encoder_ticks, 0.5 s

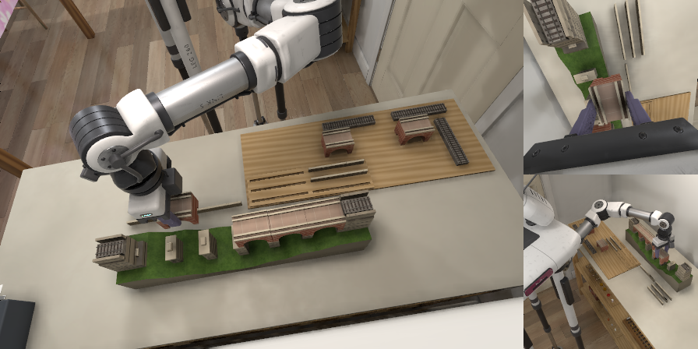R joints -1 109 86 86 71 95 28, 634 -384 176, 0 0 -100, -91 41 0, 50. Torso joints 580. Base. Camera 932 -301 670, -46 16 -87, 52 85 -12
2036,3284,3027,3030,2861,3129,2363,50,580,0,0,2048

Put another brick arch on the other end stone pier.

2200,3265,3076,2812,2893,3141,2415,45,580,0,0,2048
